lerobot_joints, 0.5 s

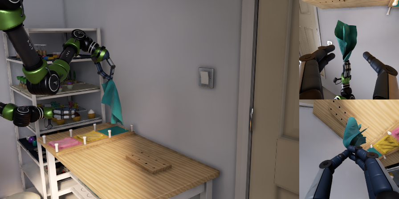R joints -37 25 100 -59 -98 -117, 590 -8 1187, 32 -16 -93, -63 70 -34, 0, tips 0 -6 146, 12 5 147, -12 5 148. L joints -47 -30 99 -98 -63 20, 418 77 1019, 90 -43 -5, 43 90 0, 69, tips 0 44 145, 12 -42 147, -12 -43 147. Torso joints 791. Base. Camera -136 -1302 1383, 59 78 -21, 80 -61 -3
{"right_j1.pos": -37.2, "right_j2.pos": 24.5, "right_j3.pos": 100.4, "right_j4.pos": -59.3, "right_j5.pos": -98.4, "right_j6.pos": -117.4, "right_grip.pos": 0, "right_thumb_x.pos": 0.0, "right_thumb_y.pos": -5.5, "right_thumb_z.pos": 146.3, "right_index_x.pos": 11.5, "right_index_y.pos": 4.7, "right_index_z.pos": 146.8, "right_middle_x.pos": -11.5, "right_middle_y.pos": 5.2, "right_middle_z.pos": 148.4, "left_j1.pos": -47.3, "left_j2.pos": -29.5, "left_j3.pos": 98.7, "left_j4.pos": -98.4, "left_j5.pos": -63.1, "left_j6.pos": 20.4, "left_grip.pos": 55, "left_thumb_x.pos": 0.0, "left_thumb_y.pos": 43.8, "left_thumb_z.pos": 145.4, "left_index_x.pos": 11.5, "left_index_y.pos": -42.5, "left_index_z.pos": 146.7, "left_middle_x.pos": -11.5, "left_middle_y.pos": -42.9, "left_middle_z.pos": 146.6, "t1.pos": 790.8, "forward.pos": 0.0, "left.pos": 0.0, "turn_left.pos": 0.0}

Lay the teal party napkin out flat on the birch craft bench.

{"right_j1.pos": -37.2, "right_j2.pos": 24.6, "right_j3.pos": 100.4, "right_j4.pos": -59.3, "right_j5.pos": -98.4, "right_j6.pos": -117.4, "right_grip.pos": 0, "right_thumb_x.pos": 0.0, "right_thumb_y.pos": 10.5, "right_thumb_z.pos": 137.9, "right_index_x.pos": 11.5, "right_index_y.pos": -6.5, "right_index_z.pos": 141.4, "right_middle_x.pos": -11.5, "right_middle_y.pos": -9.7, "right_middle_z.pos": 141.4, "left_j1.pos": -47.9, "left_j2.pos": -27.0, "left_j3.pos": 98.7, "left_j4.pos": -96.9, "left_j5.pos": -64.6, "left_j6.pos": 18.1, "left_grip.pos": 38, "left_thumb_x.pos": 0.0, "left_thumb_y.pos": 34.1, "left_thumb_z.pos": 145.5, "left_index_x.pos": 11.5, "left_index_y.pos": -35.1, "left_index_z.pos": 146.8, "left_middle_x.pos": -11.5, "left_middle_y.pos": -34.5, "left_middle_z.pos": 146.7, "t1.pos": 790.8, "forward.pos": 0.0, "left.pos": 0.0, "turn_left.pos": 0.0}
